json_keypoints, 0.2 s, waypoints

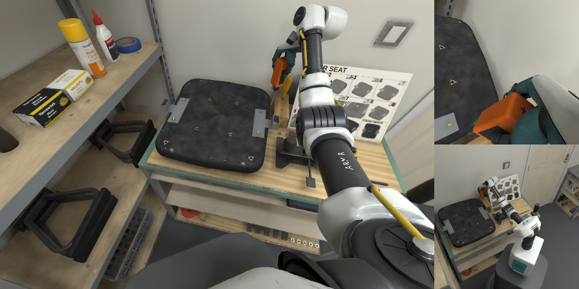R 625 -500 296, 2 -1 -100, 99 11 2, 36, tips 15 20 124, 23 71 126, 6 71 125, -10 42 56, -22 42 51. Base. Head -20 50. Camera 74 -32 677, 59 -22 -78, -34 -94 0
{"arm": {"points": [622.3, -498.4, 416.2, 597.5, -503.2, 295.6, 652.9, -497.0, 296.8], "thumb": [15.3, 19.9, 124.3], "index": [23.4, 70.8, 125.6], "middle": [5.6, 70.6, 125.4], "ring": [-10.4, 42.2, 56.2], "little": [-22.0, 42.1, 50.9]}, "base": [0.0, 0.0, 0.000], "head": [-0.348, 0.873]}

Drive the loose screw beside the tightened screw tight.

{"arm": {"points": [624.1, -472.2, 414.4, 607.2, -477.1, 294.0, 647.2, -468.6, 295.0], "thumb": [18.1, 54.5, 112.5], "index": [21.6, 52.8, 120.6], "middle": [5.3, 53.9, 119.3], "ring": [-10.6, 42.4, 56.0], "little": [-21.5, 42.1, 50.8]}, "base": [-0.2, -0.1, 0.000]}
